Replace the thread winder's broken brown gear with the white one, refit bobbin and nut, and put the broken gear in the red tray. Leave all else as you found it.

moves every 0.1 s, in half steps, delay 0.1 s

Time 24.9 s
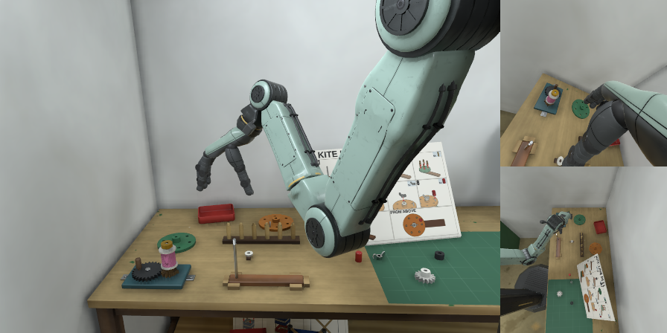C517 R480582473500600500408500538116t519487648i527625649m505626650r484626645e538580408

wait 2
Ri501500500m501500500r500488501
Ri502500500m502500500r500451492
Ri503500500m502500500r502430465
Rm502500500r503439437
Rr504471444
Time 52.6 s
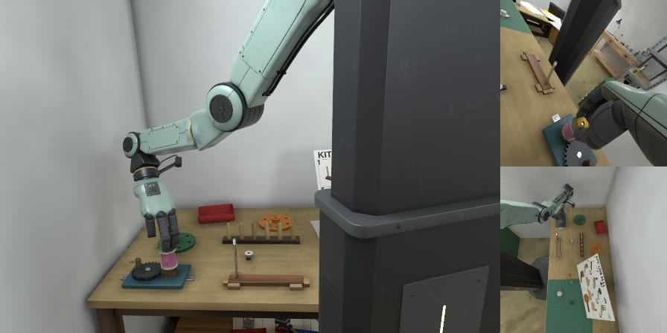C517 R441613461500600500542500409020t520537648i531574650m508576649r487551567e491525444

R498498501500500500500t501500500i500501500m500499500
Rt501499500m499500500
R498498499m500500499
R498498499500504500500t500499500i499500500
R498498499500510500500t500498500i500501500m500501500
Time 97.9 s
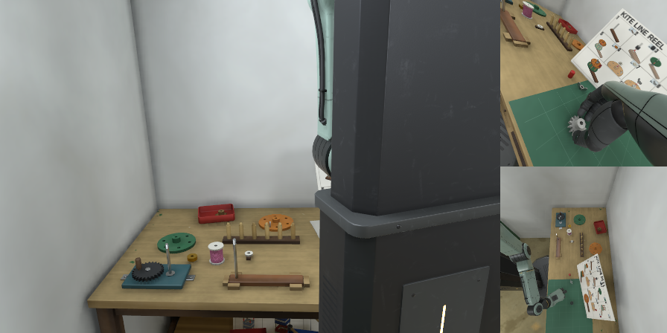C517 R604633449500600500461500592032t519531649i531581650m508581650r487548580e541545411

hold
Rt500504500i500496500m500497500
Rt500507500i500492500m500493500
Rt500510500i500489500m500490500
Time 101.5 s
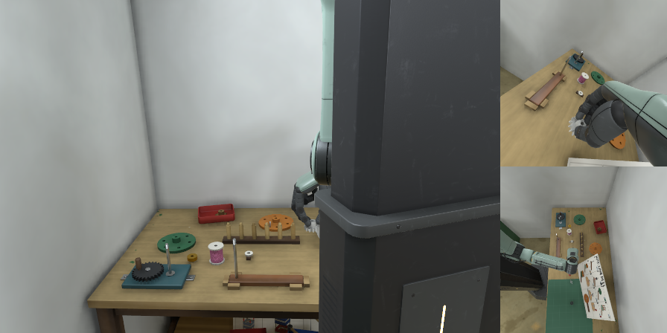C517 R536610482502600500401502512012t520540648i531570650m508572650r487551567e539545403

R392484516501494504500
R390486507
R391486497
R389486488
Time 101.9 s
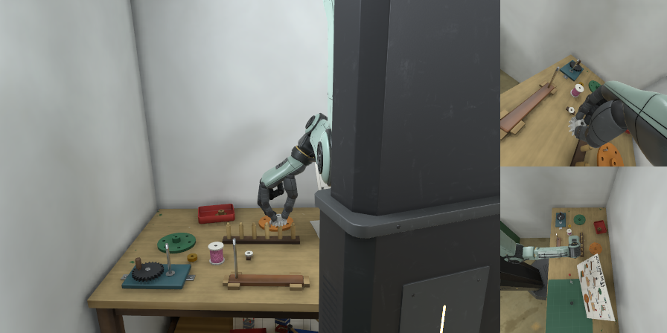C517 R509607486502600499400502506012t520540648i531570650m508572650r487551567e542545403

R392488479501504504500
R393490473501508504500
R397490466501510504500
R401490461501512504500
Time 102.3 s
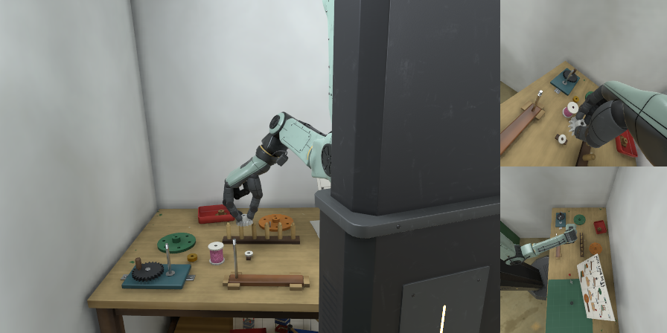C517 R485605481502600500401502510012t520540648i531570650m508572650r487551567e545545402

R404492457501512504500
R406492456501512504500
R406494456499514504500
R404496455499514502500
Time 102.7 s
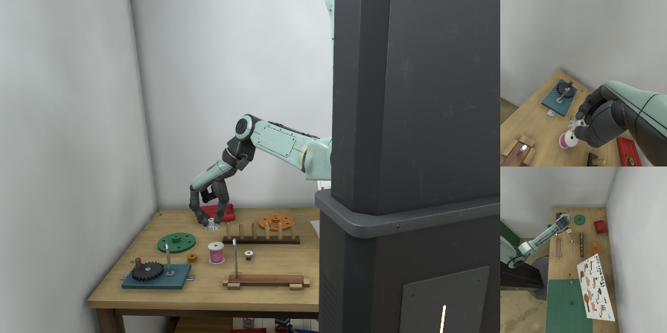C517 R467603473501600500402501517012t520540648i531570650m508572650r487551567e548545403

R410498457499512502500
R423500463501510504500
R441506472501508504500
R460512481499506504500t499511497i499495499m500494497
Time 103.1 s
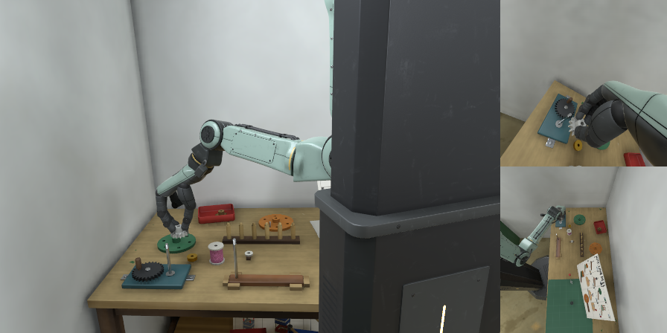C517 R448603464501600500404501526012t520540648i531570650m508572650r487551567e546545408

R474512489499504502500
hold
hold
hold
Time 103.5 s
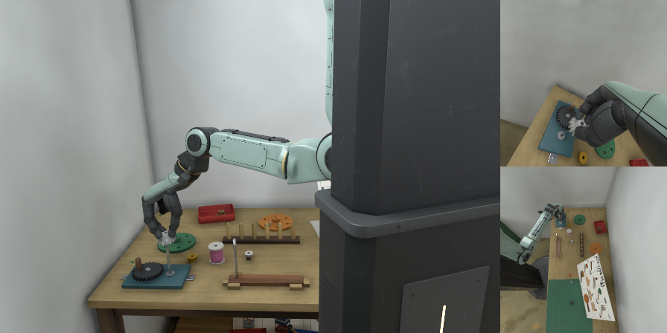C517 R441605461501600500404501529012t519540648i531570650m508572649r487551567e544545410

R500500500
hold
hold
hold
R498504499
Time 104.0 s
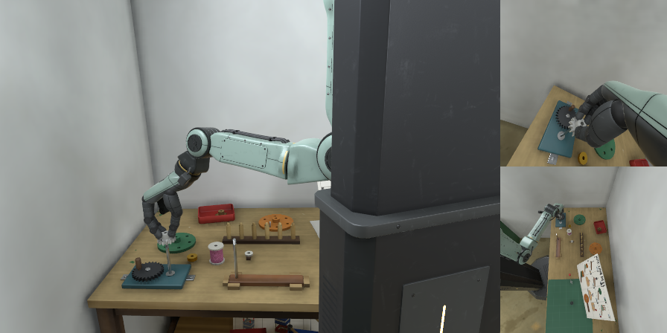C517 R441605461500600500404500529012t519540648i531570650m508572649r487551567e544545410

R498506499
R498506499
R498506499
R500508500
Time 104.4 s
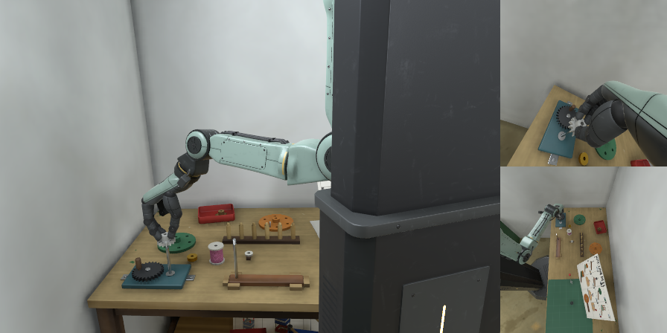C517 R441606461500600500404500529012t519540648i531570650m508572649r487551567e543545410

R500510500
hold
hold
hold
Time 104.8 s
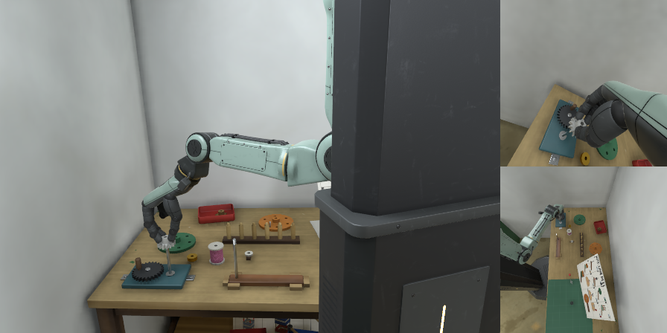C517 R441608461500600500404500529012t519540648i531570650m508572649r487551567e543545410

R500514500500504500500
R500528500500508500500
R500542500500510500500
R500550500499510502500
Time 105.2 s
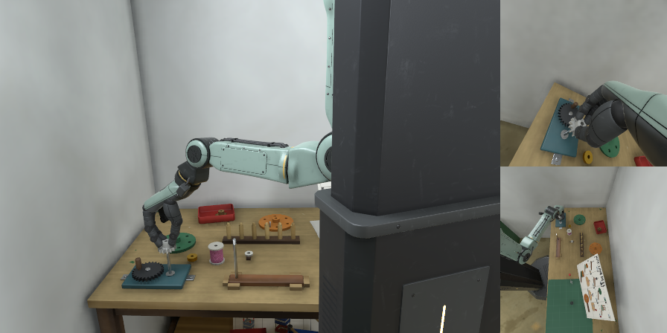C517 R441614461501600500406501534012t519540648i531570650m508571649r487551567e543545410

R500552500499510502500
R500548500502510501500
R498536499502510501500
R500526500
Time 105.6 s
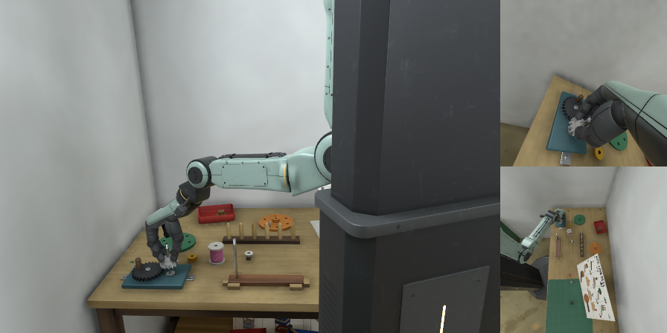C517 R441623461500600500408500540012t519540648i531570650m508571649r487551567e543545411

R500516500
R500510500500496500500
R500506500500490500500
R499504502500484500500
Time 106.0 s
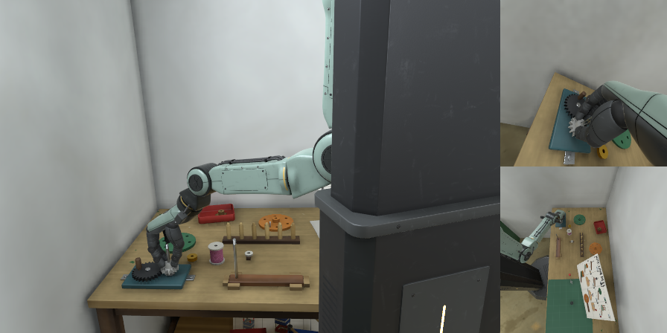C517 R441627461500600500408500540012t519540648i531570650m508571649r487551567e542545411

R499506502500492500500
R500508500500502500500
R498510499500504500500
R500508500
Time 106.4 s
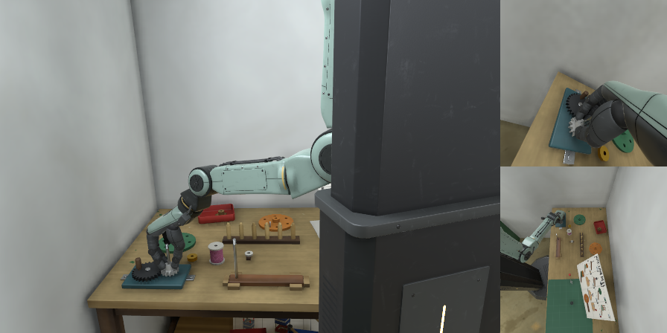C517 R441628461500600500407500536012t519540648i531570650m508571649r487551567e541545412

R500504500500502500500
Rt501512497
hold
hold
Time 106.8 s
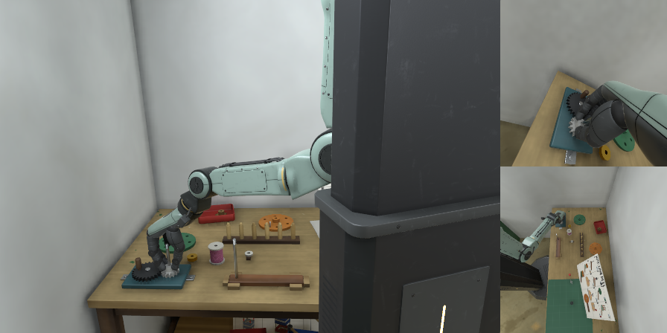C517 R441629461500600500407500537012t519540648i531570650m508571649r487551567e541545412

Rt500506498i499498499m500497499
Rt499500500i500499500m500499500
Rt500499500i500501500m500501500
hold
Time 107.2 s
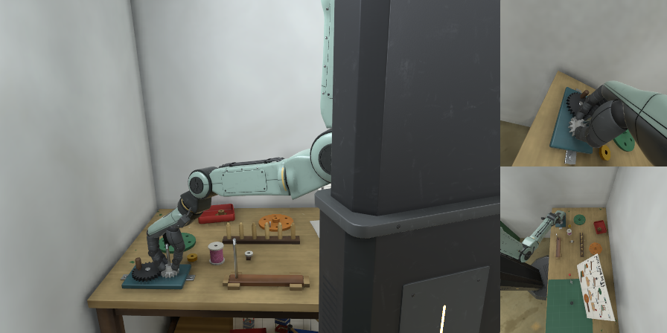C517 R441629461500600500407500537014t519539649i531570650m508572650r487551567e541545412

R500500500500498500500t500499500i500501500m500501500
R500496500i500502500m500501500
R500478500t500495500i500506500m500505500r500500501
R500454500t500491500i500512500m500510500r500498506
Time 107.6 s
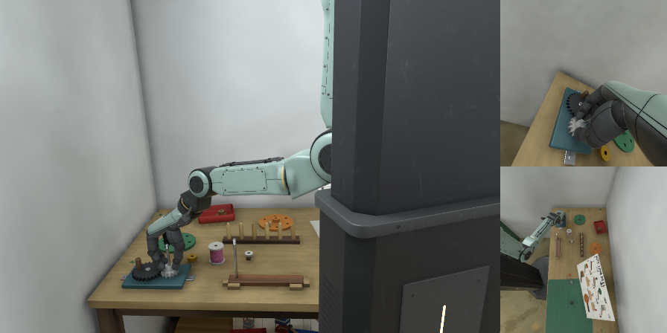C517 R441628461500600500407500536017t519537649i531572650m508573650r487551567e541545412

R500428500t501489500i500513500m500512500r500499507
R503410503500502500500t501489500i500512500m500512500r500499508
R521410514500510500500t501490500i500510500m500511500r500499507
R544424529499518498500t500492500i500508500
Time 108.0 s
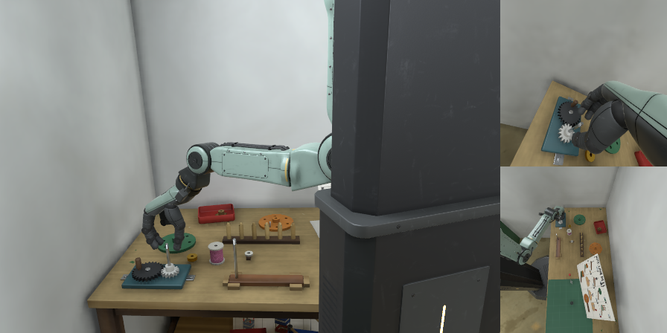C517 R441611461499600501407499538043t519525649i531587650m508587650r487550575e544545410

R568458547499528498500r500499503
R585488560500536500500t500498500
R589512560500538500500r500500501
R582524556501536498500
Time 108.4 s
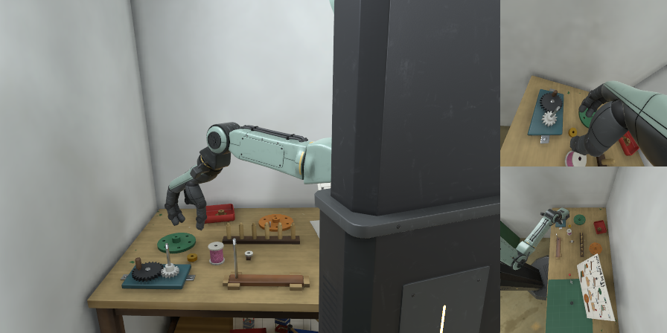C517 R457603472499600500418499558055t519519649i531593650m508593650r487548579e550545404

R561540542501526498500
R540554528501518498500
R521554514
R509544506502504499500
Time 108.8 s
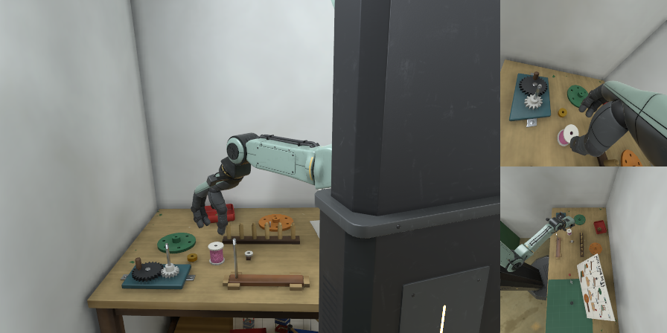C517 R469614480499600499430500571055t520519649i531593650m508593650r487549580e552544400

R503524503
hold
hold
hold
hold
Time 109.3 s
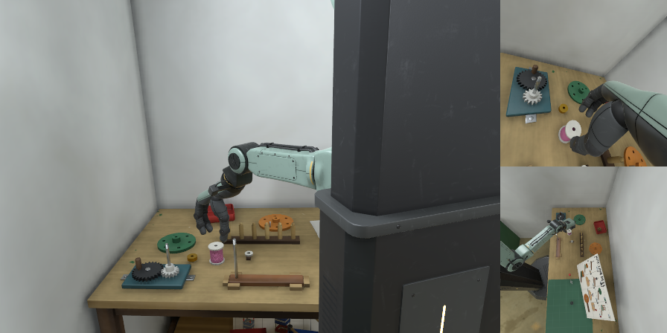C517 R470617480500600500430500572055t520519649i531593650m508593650r487549580e552544400

R500520500t500501500i500499500m500499500
R500540500
R500550500
R500548500
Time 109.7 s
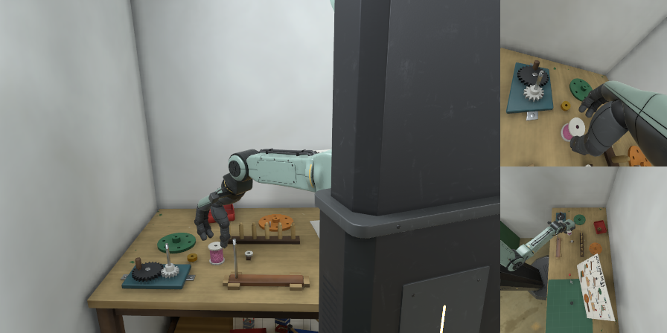C517 R470624480500600500430500572054t520520649i531592650m508592650r487549580e551544401

R500540500
R501528498
R501514498
hold
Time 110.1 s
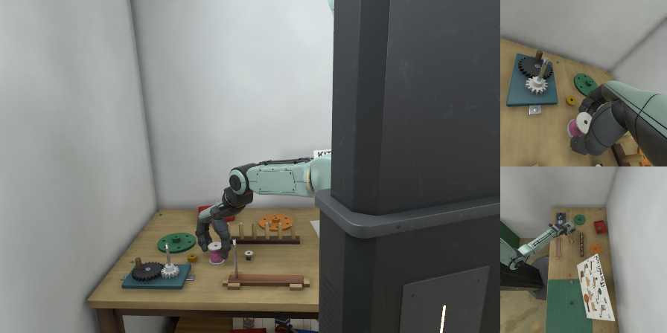C517 R470631480500600500430500572054t520520649i531592650m508592650r487549580e550544402

hold
Rt500502500i500498500m500499500
Rt500505500i500494500m500495500
Rt500509500i500491500m500492500
Rt500511500i500490500m500490500
Rt500511500i500489500m500489500
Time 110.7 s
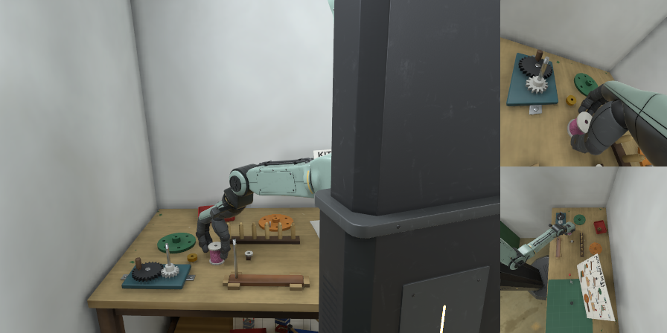C517 R470631480500600500430500572045t520524649i531587650m508588650r487549580e550544402

Rt500504500i500494500m500495500
Rt500500499i500499500m499500500
Rt500505498i499499499m500499499r500500499
Rt501510497i499497498m500496498r500500496
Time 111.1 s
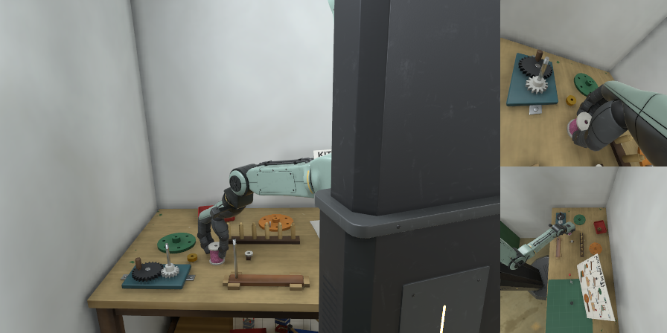C517 R470631480500600500430500572031t520530649i531579650m508581650r487549580e550544402

Rt500508499m500496499
R500496500t500507499i499496499m500496499r500500496
R500478500r500500497
R500456500m500496499r500500497
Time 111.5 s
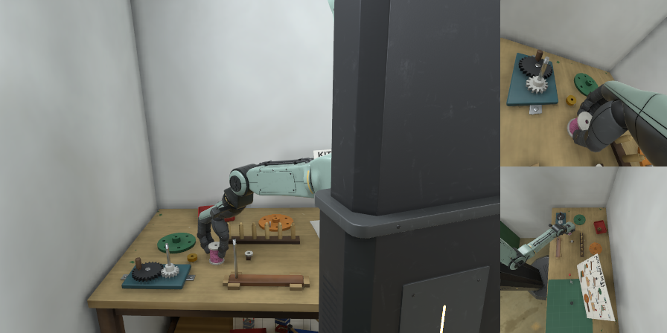C517 R470631480500600500430500572029t520532648i531579649m508581650r487549576e550544402

R500430500r500500497
R498408499t500508498r500501497
R489398493501496498500t500510498i500495499m500495498r500501497
R474402482499492498500t500511498m500494498r500501497
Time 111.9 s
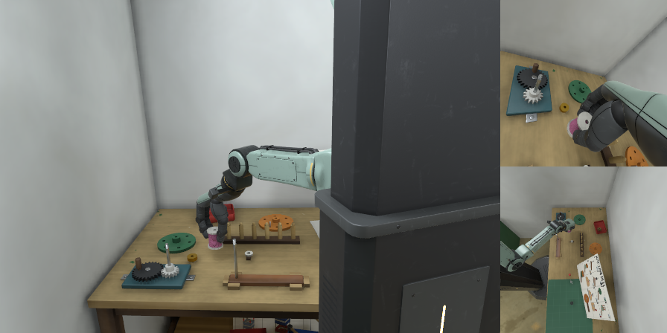C517 R469613480500600501430499572029t520532648i530578649m508581650r487549571e553544399

R445430464498484499500r500501497
R421462447498476499500t500511497i499495499
R414486441498474499500r500502498
R417496446498474501500
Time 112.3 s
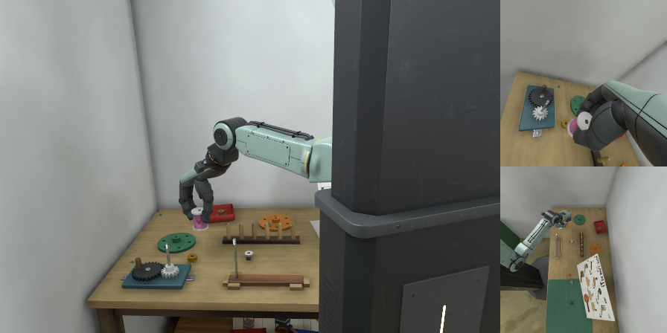C517 R459600473500600501423500563028t520533649i531578650m508580650r487550568e552544403

R432502454498478501500
R446506462499482502500
R463514475499488502500
R479520486
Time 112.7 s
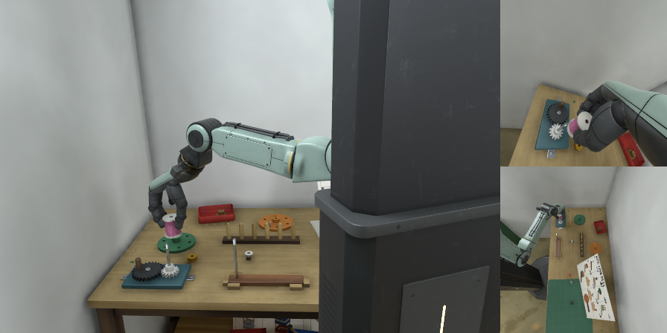C517 R444600463501600501413500550028t520533648i531578650m508580650r487552567e546545408

R489514493498498501500
Rt500509498i499496499
Rt500507498i500497499m500495498
hold
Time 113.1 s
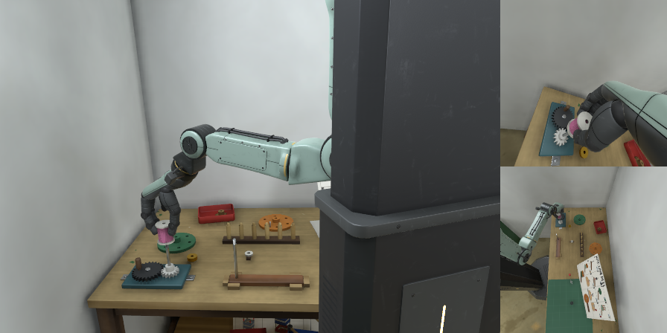C517 R441603461500600500412500547028t520533648i531578650m508580650r487552567e545545409

Rt500507499
Rm500496499
hold
hold
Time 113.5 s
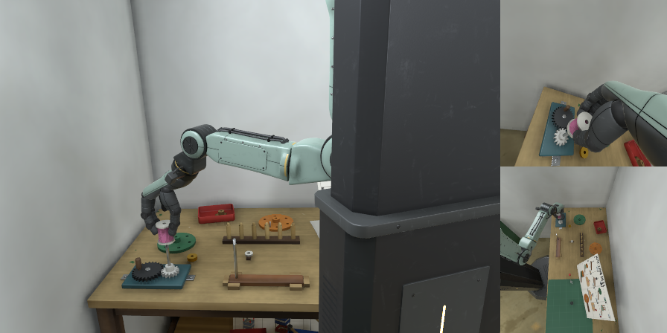C517 R441603461500600500412500547028t519532648i531578649m508580649r487552567e545545409

hold
R500504500
R498508499
R498508499
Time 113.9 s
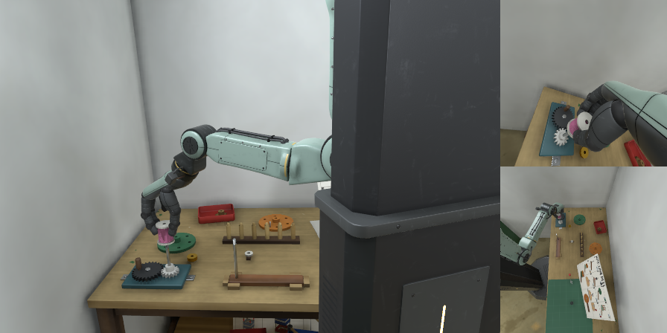C517 R441604461500600500412500547028t519532649i531578649m508580650r487552567e545545409

R500506500
R500508500
R500508500
R500504500
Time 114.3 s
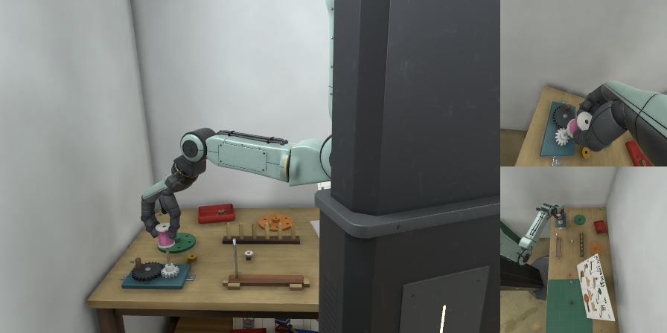C517 R440605461500600500412500547028t519532649i531578649m508580650r487552567e545545409

hold
hold
R500514500
R500528500
